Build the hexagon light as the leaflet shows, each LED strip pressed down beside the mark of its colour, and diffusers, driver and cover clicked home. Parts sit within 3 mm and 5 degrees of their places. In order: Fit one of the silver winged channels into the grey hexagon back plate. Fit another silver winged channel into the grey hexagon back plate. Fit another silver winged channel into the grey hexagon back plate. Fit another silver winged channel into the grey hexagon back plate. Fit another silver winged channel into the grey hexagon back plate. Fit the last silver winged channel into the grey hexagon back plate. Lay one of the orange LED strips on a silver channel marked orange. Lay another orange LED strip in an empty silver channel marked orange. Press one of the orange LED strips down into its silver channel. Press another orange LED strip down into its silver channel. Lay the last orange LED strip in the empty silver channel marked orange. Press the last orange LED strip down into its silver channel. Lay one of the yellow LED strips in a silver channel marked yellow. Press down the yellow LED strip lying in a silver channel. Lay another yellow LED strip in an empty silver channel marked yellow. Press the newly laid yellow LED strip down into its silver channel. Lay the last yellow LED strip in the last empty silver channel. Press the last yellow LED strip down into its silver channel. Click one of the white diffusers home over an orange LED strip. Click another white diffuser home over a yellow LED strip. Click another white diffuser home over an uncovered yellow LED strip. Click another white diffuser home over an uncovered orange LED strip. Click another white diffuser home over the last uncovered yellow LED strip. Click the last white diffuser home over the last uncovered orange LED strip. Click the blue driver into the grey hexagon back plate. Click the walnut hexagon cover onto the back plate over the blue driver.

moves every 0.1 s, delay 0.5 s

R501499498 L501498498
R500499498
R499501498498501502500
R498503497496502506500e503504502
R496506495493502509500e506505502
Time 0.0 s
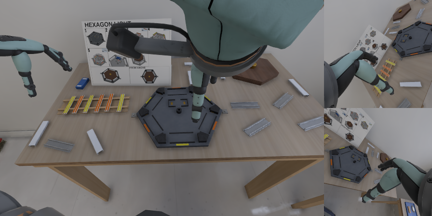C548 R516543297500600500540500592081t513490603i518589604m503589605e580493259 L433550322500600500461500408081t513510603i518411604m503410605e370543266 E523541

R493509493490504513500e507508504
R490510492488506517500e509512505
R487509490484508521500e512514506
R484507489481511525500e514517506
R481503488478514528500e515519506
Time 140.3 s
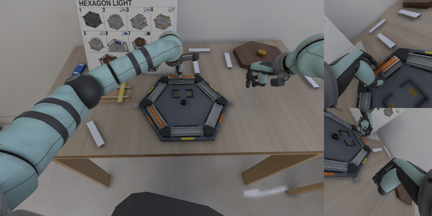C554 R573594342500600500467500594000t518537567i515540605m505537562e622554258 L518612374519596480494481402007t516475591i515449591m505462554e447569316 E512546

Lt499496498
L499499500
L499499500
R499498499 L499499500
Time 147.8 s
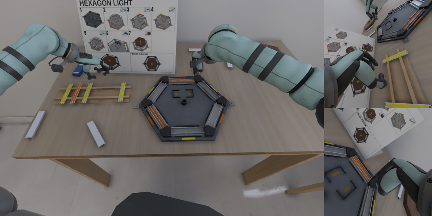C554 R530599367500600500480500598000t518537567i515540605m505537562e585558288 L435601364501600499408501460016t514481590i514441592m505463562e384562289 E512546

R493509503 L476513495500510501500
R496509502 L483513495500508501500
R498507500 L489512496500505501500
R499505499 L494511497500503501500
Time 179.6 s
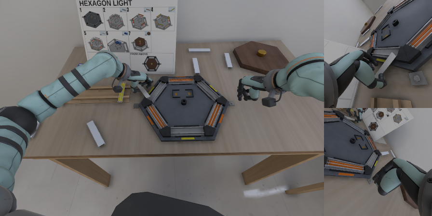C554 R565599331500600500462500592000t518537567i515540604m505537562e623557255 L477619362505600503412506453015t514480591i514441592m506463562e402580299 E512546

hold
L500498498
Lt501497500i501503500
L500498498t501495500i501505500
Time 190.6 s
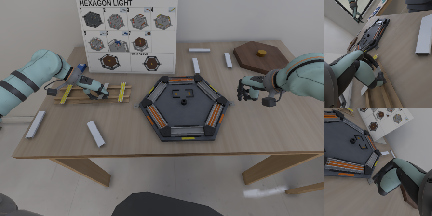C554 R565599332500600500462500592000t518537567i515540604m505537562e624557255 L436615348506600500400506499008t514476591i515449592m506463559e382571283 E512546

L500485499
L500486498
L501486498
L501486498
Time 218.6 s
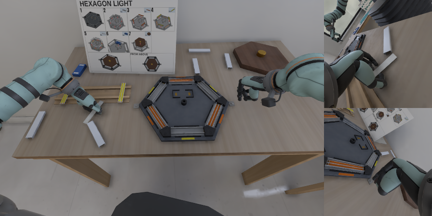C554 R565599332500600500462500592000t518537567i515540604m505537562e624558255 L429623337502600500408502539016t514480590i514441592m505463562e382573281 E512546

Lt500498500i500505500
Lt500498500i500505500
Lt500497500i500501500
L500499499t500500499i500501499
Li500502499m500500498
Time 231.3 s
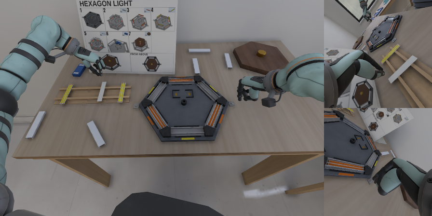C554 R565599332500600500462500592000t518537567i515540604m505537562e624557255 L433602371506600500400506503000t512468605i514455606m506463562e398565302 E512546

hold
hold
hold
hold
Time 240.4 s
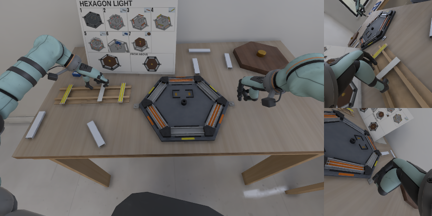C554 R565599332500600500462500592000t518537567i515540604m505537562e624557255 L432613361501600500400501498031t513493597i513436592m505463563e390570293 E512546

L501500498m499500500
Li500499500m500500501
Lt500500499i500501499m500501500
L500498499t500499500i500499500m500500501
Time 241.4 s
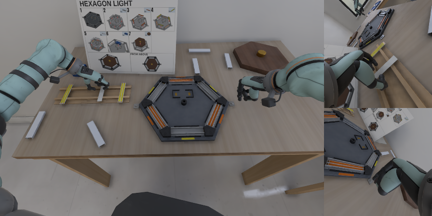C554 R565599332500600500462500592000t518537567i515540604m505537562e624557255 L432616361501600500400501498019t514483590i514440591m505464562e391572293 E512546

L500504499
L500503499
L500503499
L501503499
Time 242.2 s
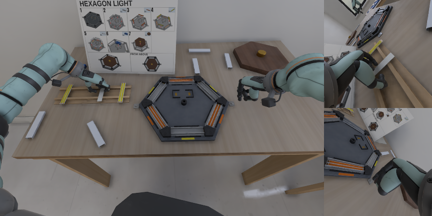C554 R565599332500600500462500592000t518537567i515540604m505537562e624557255 L431620361501600500400501498018t514482590i514439592m505463563e391574292 E512546

L501499498
hold
L500499499
hold
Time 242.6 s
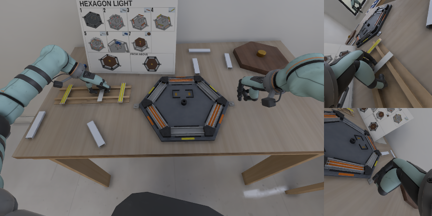C554 R565599332500600500462500592000t518537567i515540604m505537562e624557255 L431621361501600500400501498018t514482590i514439592m505463563e391575292 E512546

hold
L500498499
L499498499
L498498499
L497498499
L497498499
L497497498
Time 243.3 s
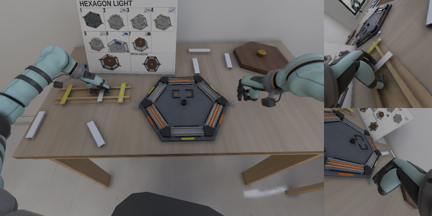C554 R565599332500600500462500592000t518537567i515540604m505537562e624557255 L431622361500600500400500498018t514482590i514439592m505463563e391575292 E512546

L498495498
L498495499
L497495499
L497494498
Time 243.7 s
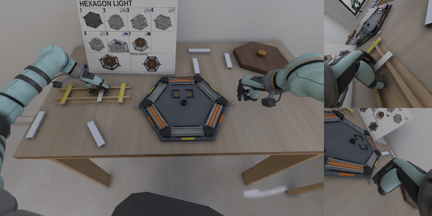C554 R565599332500600500462500592000t518537567i515540604m505537562e624557255 L430621361501600500400501498018t514482590i514439592m505463563e391575292 E512546

L497494498
L497494499
L496495499
L496496499
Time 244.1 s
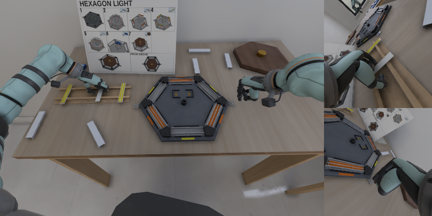C554 R565599332500600500462500592000t518537567i515540604m505537562e624557255 L429620361500600500400500498018t514482590i514439592m505463563e391574292 E512546

L496496499
L495496499
L495496498
L495497498
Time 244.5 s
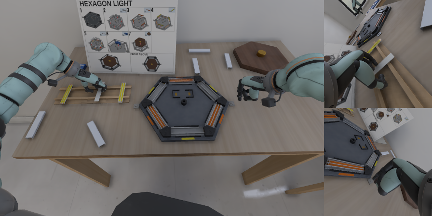C554 R565599332500600500462500592000t518537567i515540604m505537562e624557255 L428619361500600501400500498018t514482590i514439592m505463563e390573292 E512546

L495498498
L495498498
L496498499
L497498499
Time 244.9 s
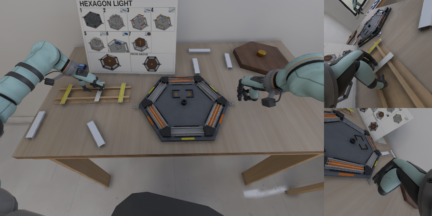C554 R565599332500600500462500592000t518537567i515540604m505537562e624557255 L426618361501600500400501498018t514482590i514439592m505463563e389572292 E512546

hold
L499498499
hold
hold
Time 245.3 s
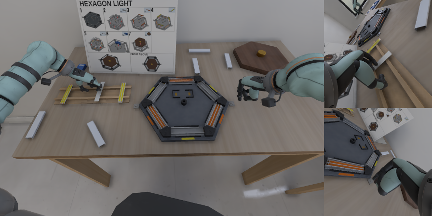C554 R565599332500600500462500592000t518537567i515540604m505537562e624557255 L423617361501600501400501498018t514482590i514439592m505463563e389571291 E512546

hold
hold
L501498498
hold
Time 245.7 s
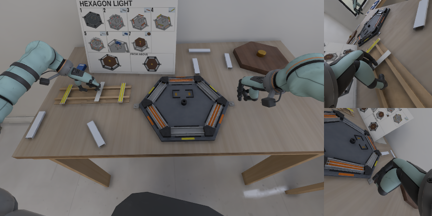C554 R565599332500600500462500592000t518537567i515540604m505537562e624557255 L422617361501600500400501498018t514482590i514439592m505463563e389571291 E512546

L501498499
L501498499
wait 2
L501498499501500501500i500501500
L502498499501500502500m500500499
L504497499500500504500t500498500i500502500m500500498
L505496499500500506500m500500499
L507496499500501507500
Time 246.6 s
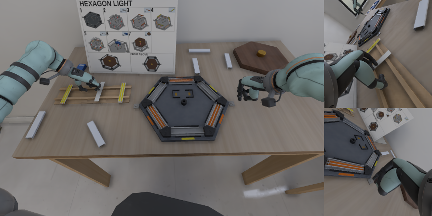C554 R565599332500600500462500592000t518537567i515540604m505537562e624557255 L422617361500600500400500498018t514482590i514439592m505463563e389571291 E512546

L508496499500501509500i500501500m500500501
L508497499500501510500i500502500m501500500
L508497499500501510500m500500499
L508496499500501509500i500501500m500500501
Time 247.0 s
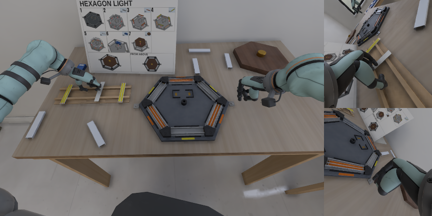C554 R565599332500600500462500592000t518537567i515540604m505537562e624557255 L423617361497600501400497498018t514482590i514440591m505463562e389571291 E512546

L508496499500501508500t500499500i500501500m500500499
L507498499500501507500t500498500m500500501
L506498499500501506500i500502500m500500499
L504499499500501505500m500500499
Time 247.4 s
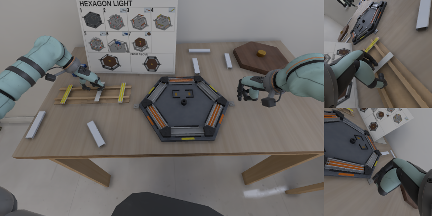C554 R565599332500600500462500592000t518537567i515540604m505537562e624557255 L425616361484599501401484500015t514480590i514441591m505463562e390569293 E512546

L503500499500501504500i500501500m500500501
L503501499
L502500499500500501500i500499500
L501499499500500501500
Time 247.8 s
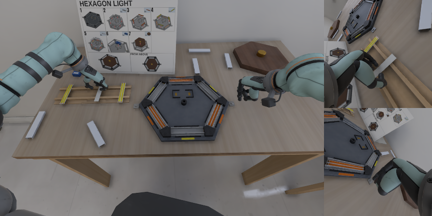C554 R565599332500600500462500592000t518537567i515540604m505537562e623557255 L428615361471596501404471501014t514479590i514443591m505463562e391567296 E512546

L500499499
hold
hold
hold
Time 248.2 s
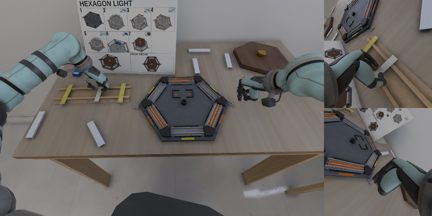C554 R565599332500600500462500592000t518537567i515540604m505537562e623557255 L430616361466594502406466502011t514478590i514444592m505464562e393567297 E512546

L500500498
L500502498
L501503499499500501500
L501503499
L501503498
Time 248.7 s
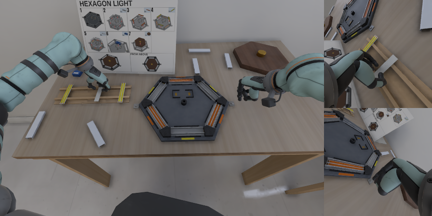C554 R565599332500600500462500592000t518537567i515540604m505537562e624557255 L430616361465594501406465502012t514478590i514443592m505464563e393567298 E512546

L500503498
L500502499
L500501499
L500500499
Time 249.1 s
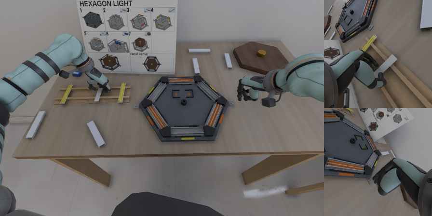C554 R565599332500600500462500592000t518537567i515540604m505537562e624557255 L430618361464593500407464503012t514478590i514443592m505464563e394568298 E512546

L500500499
hold
L500500498
L500501499
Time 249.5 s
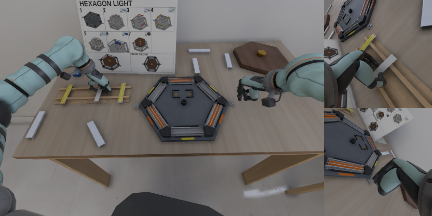C554 R565599332500600500462500592000t518537567i515540604m505537562e624557255 L430620361464593501407464503012t514478590i514443592m505464563e394568298 E512546

L500498499
hold
hold
L500499499
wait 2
L499499500501500494500
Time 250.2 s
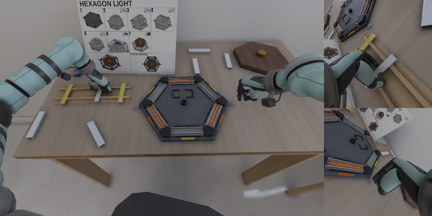C554 R565599332500600500462500592000t518537567i515540604m505537562e623558255 L430620361464593501407464503012t514478590i514444591m505464563e394569298 E512546

L498499500501500489500
L498499500501500490500t501499500i500501500
L499499499500500494500t501497500i500503500
L499498499500500498500t500498500i500502500m500500499
L498498499500500502500m500500498
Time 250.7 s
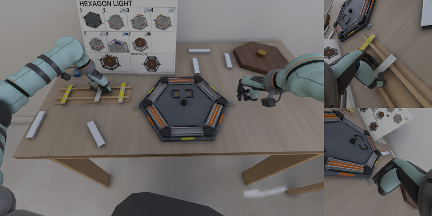C554 R565599332500600500462500592000t518537567i515540604m505537562e623557255 L430620361465594501406465503012t514478590i514443591m505464563e394569298 E512546

L499498499500500504500t500497500i500502500m500499500
L499499499500500504500t500500499m500500499
L499499499500500503500t500499500m500500501
Lt500501500
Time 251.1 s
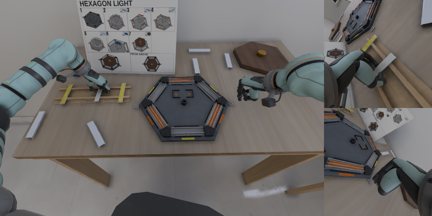C554 R565599332500600500462500592000t518537567i515540604m505537562e624557255 L430621361477597501403477502010t515477590i514445592m505464563e393571296 E512546

L499497498i500501499m500500499
L499497498501500497500t500499499i500502499
L499497499500500494500m500500498
L498497499500500493500t500499500
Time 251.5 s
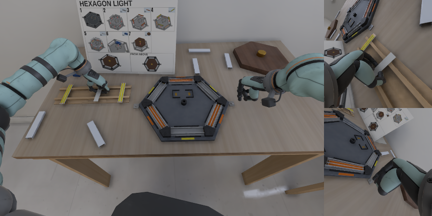C554 R565599332500600500462500592000t518537567i515540604m505537562e623557255 L429621361472596501404472502008t514475590i515446592m505463561e393570296 E512546

L499497499500500491500m500500499
L499497499500500490500
L499497499500500490500t500499501i500501501m500500503
L500497498500500489500t500496500i500504501m500500503
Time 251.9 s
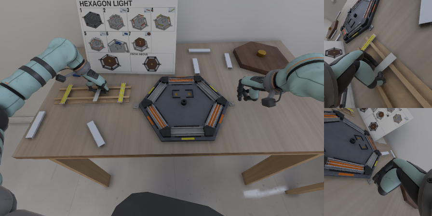C554 R565599332500600500462500592000t518537567i515540604m505537562e623557255 L428620361475597501403475502007t514475590i515447591m505463561e392570296 E512546

L500496499500500488500
L499496499500500488500t500496500i500505500
L499497499500500488500t500497500i501505500
L499498499500500489500t500497500i501505499
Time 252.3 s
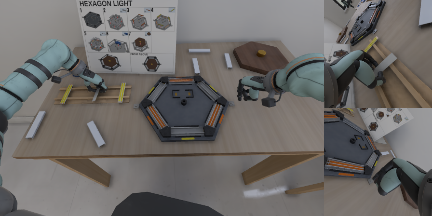C554 R565599332500600500462500592000t518537567i515540604m505537562e624557255 L428620361489599501401489503006t514475590i515448591m505463560e392571294 E512546

L500499499500500494500t500497500i501505499
Lt500496500
L501498498t500500499i500501499
Lm500500498
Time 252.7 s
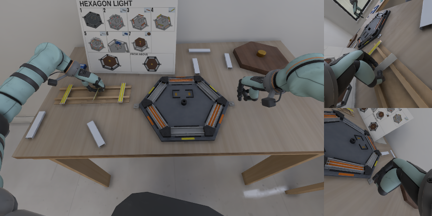C554 R565599332500600500462500592000t518537567i515540604m505537562e624557255 L429619361507600501400507503000t514471591i515452592m505464562e391573293 E512546

L500498499500500499500
L499498499500500492500t501498499i500502500m500500498
L498499499500500486500i500501500
L497499499500500493500t500499500m500500501
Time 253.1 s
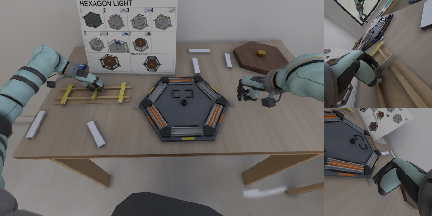C554 R565599332500600500462500592000t518537567i515540604m505537562e624557255 L429618362515599500401515503000t514469591i516456592m505464562e392575293 E512546

L497498498500500503500t500501500i500500499
L496497498500500509500i500499499
L495497499500500511500
L494496499501500510500t500501500i500499500
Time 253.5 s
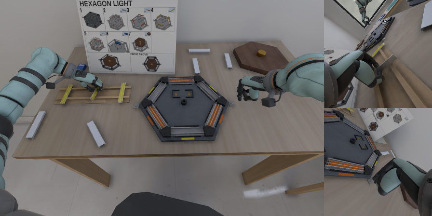C554 R565599332500600500462500592000t518537567i515540604m505537562e623557255 L429618361523597500403523503000t514469590i516456592m505463560e392576292 E512546

L493497499501500508500t500503500i500497500
L493498499500500505500t500508501i499490501
L495497499500500503500t499511500i498486500
L497496499500500503500t499507500i498489500m500500501
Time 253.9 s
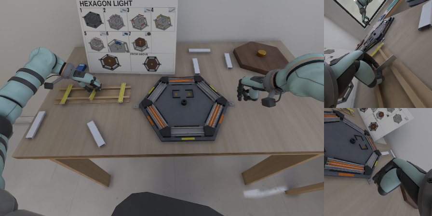C554 R565599332500600500462500592000t518537567i515540604m505537562e624557255 L427618361518598500402518503000t514470590i516456591m506463561e392576292 E512546

Li499494500
L500497499500500501500t500501500
hold
hold
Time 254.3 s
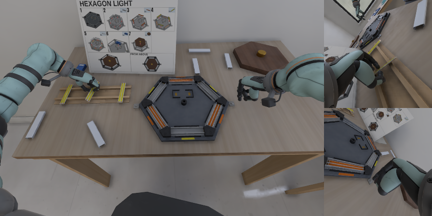C554 R565599332500600500462500592000t518537567i515540604m505537562e624557255 L423618362508600501400508503006t514475591i515450591m506463561e391573292 E512546

hold
L501499499500501500500
L502500499500504500500
L502501499500507499500
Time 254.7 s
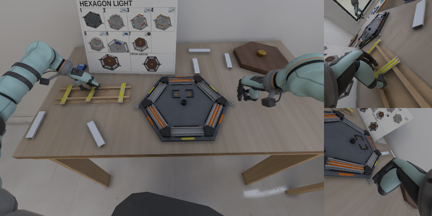C554 R565599332500600500462500592000t518537567i515540604m505537562e624557255 L422617362505600501400505503015t514480591i514441591m505463562e390572292 E512546

L501502499500509499500
L501502499500508500500
L501503499
L500502499
L500501498
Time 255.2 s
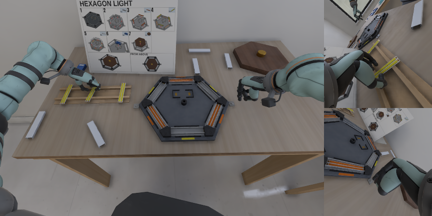C554 R565599332500600500462500592000t518537567i515540604m505537562e624557255 L423618362506600500400506507016t514481591i514441591m505463562e391572293 E512546

L501500498
L501499499
hold
hold
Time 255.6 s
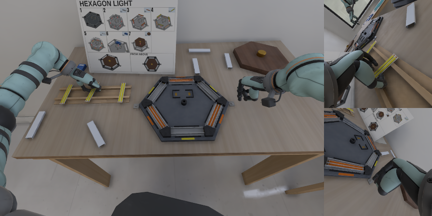C554 R565599332500600500462500592000t518537567i515540604m505537562e623557255 L423620362507600499401507516016t514481591i514441591m505463562e394573296 E512546

hold
L499499499
Lt500497500i500503500
L500498499t501495500i501505500
hold
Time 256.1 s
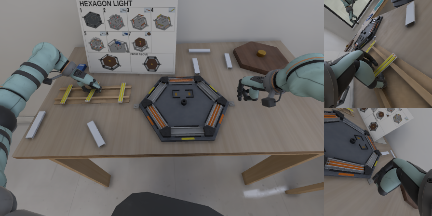C554 R565599332500600500462500592000t518537567i515540604m505537562e624557255 L423620362506600499401506515016t514481591i514441591m505463562e395573296 E512546

L500498499i501505500
Lt500498500i500505500
Lt500498500i500505500
Lt500501499i500501499m500500499
Li500500499m500500498
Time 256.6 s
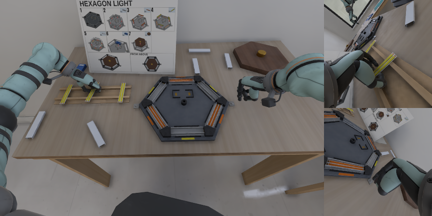C554 R565599332500600500462500592000t518537567i515540604m505537562e624557255 L423621362506600499401506515012t514479591i514443591m505463562e395573296 E512546

hold
Lt500498500i500502500m500500498
hold
Lt500498500
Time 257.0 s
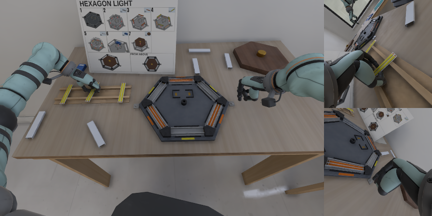C554 R565599332500600500462500592000t518537567i515540604m505537562e624557255 L423620362506600499401506515008t514476591i515448592m506463562e395573296 E512546

hold
Lm500500499
hold
hold
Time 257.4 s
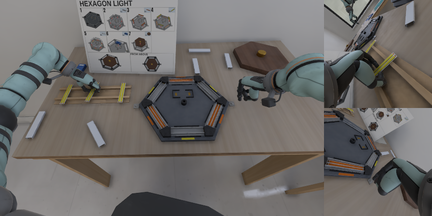C554 R565599332500600500462500592000t518537567i515540604m505537562e624557255 L423621362506600499401506515009t514477590i515448591m506463560e395573296 E512546

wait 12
L501495498
L502491498
L505484497500501500500
L510479496501502500500
L520479497502503499500
L529481498502504499500
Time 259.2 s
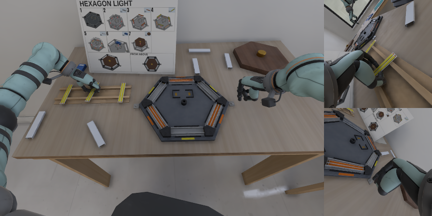C554 R565599332500600500462500592000t518537567i515540604m505537562e624557255 L423620362506600499401506515008t514476591i515448592m506463559e395573296 E512546

L536485498502505499500
L540489498503506498500
L540493498503506498500
L538496498503506498500
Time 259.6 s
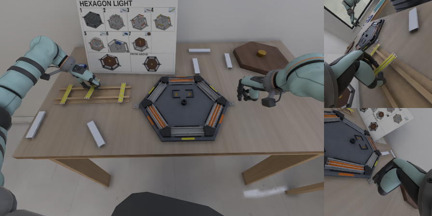C554 R565599332500600500462500592000t518537567i515540604m505537562e624557255 L426614361506600500402506518008t514476591i515448592m506463559e393571296 E512546

L538499497503506498500
L538501497503506498500
L539501498503505499500
L540501498503505499500
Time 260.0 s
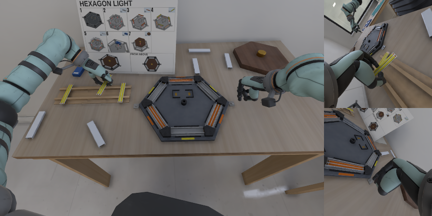C554 R565599332500600500462500592000t518537567i515540604m505537562e623557255 L442608361508600504404507526008t514476591i515448592m506463559e396571298 E512546

L540501498503506498500
L539502497503506498500
L538501497503505499500
L535501498503505499500
